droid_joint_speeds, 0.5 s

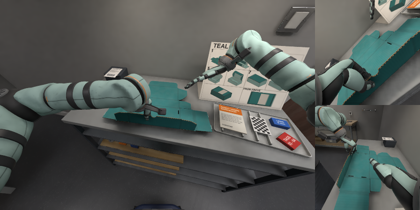R joints 91 60 -56 67 164 -116 28, 552 -201 989, -62 11 -78, 48 84 -25, 23, tips 47 87 62, 22 117 86, 3 129 86. L joints 95 47 -64 120 101 -114 121, 483 40 918, -12 1 -99, -99 11 12, 0, tips 13 -31 104, 18 -41 105, 3 -43 104. Torso joints 153. Base. Head 0 31. Camera 214 -1 1265, 70 0 -72, 0 -100 0

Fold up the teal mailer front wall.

[0.00, 0.00, 0.00, 0.00, 0.00, 0.00, 0.00, 0.70, 0.000, 0.000, 0.000, 0.000, 0.000, 0.000, 0.000, 0.000, 0.000, 0.12, 0.14, 0.05, 0.09, 0.33, -0.01, -0.02, 1.00, 0.000, 0.000, 0.000, 0.000, 0.000, 0.000, 0.000, 0.000, 0.000, 0.000, 0.000, 0.000, 0.000, 0.00, 0.00]
